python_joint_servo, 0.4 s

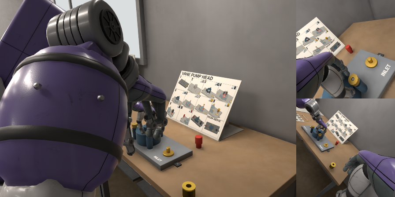R joints 143 86 -54 123 -66 100 -159, 332 -299 322, 0 0 -100, 91 42 0, 52, tips 15 13 124, 23 80 125, 6 81 125, -10 40 66. L joints 126 50 -90 109 66 -66 50, 570 142 104, 0 0 -100, -97 26 0, 32, tips 19 -22 125, 24 -69 125, 7 -69 125, -10 -40 66. Torso joints 358. Base. Camera 174 -637 517, 44 85 -30, 87 -48 -7
right.servo_j([2.489, 1.509, -0.939, 2.146, -1.153, 1.744, -2.778])
right.gripper.move(0.052)
right.move_thumb(0.015, 0.013, 0.124)
right.move_index(0.023, 0.080, 0.125)
right.move_middle(0.006, 0.081, 0.125)
right.move_ring(-0.010, 0.040, 0.066)
left.servo_j([2.195, 0.878, -1.577, 1.907, 1.154, -1.152, 0.865])
left.gripper.move(0.032)
left.move_thumb(0.019, -0.022, 0.125)
left.move_index(0.024, -0.069, 0.125)
left.move_middle(0.007, -0.069, 0.125)
left.move_ring(-0.010, -0.040, 0.066)
torso.move(0.358)
base.move(0.000, 0.000, 0.000)

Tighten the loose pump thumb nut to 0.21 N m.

right.servo_j([2.486, 1.511, -0.942, 2.150, -1.155, 1.740, -2.778])
right.gripper.move(0.053)
right.move_thumb(0.015, 0.012, 0.124)
right.move_ring(-0.010, 0.041, 0.065)
left.servo_j([2.205, 0.847, -1.606, 1.932, 1.131, -1.156, 0.926])
left.gripper.move(0.030)
left.move_thumb(0.015, -0.024, 0.125)
left.move_index(0.024, -0.069, 0.126)
left.move_middle(0.006, -0.069, 0.125)
torso.move(0.359)
